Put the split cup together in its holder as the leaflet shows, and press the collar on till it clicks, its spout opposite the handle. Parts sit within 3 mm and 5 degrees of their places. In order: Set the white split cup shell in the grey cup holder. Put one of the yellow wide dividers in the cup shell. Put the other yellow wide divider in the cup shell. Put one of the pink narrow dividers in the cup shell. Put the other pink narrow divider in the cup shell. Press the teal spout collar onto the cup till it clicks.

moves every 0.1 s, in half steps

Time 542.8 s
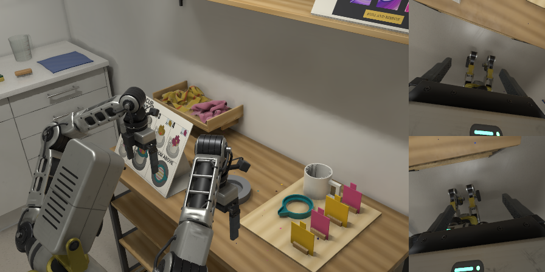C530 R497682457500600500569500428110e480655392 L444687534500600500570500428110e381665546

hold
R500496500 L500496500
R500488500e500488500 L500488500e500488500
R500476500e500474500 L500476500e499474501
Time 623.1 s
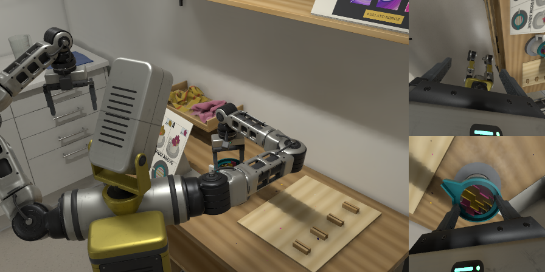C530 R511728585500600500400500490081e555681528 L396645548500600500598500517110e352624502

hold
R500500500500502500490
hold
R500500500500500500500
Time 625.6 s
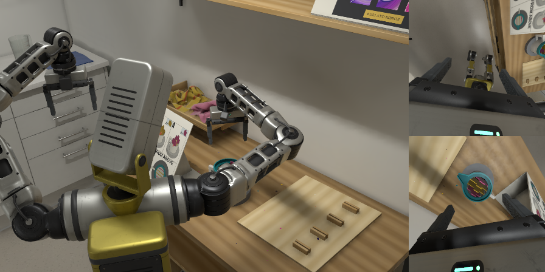C530 R511700585500600500400500491110e552671531 L396645548500600500598500517110e352624502

done
